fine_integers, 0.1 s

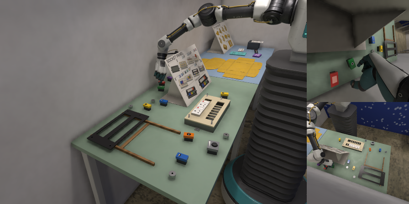R 196 -760 79, -2 -44 -90, 63 69 -36, 32, tips 15 14 124, 15 79 125, 6 44 75, -10 41 66, -21 39 60. Base. Camera 1180 21 599, -67 -57 -48, -63 77 -4
19586,-75964,7933,9833,27692,-6624,3189,1515,1441,12427,1503,7896,12537,613,4365,7468,-1011,4057,6637,-2142,3912,6011,0,0,0

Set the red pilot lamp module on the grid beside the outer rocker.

19200,-76149,7605,11046,27118,-6083,3203,1529,1431,12427,1498,7913,12538,615,4367,7419,-1011,4060,6663,-2146,3927,5941,3,-4,5
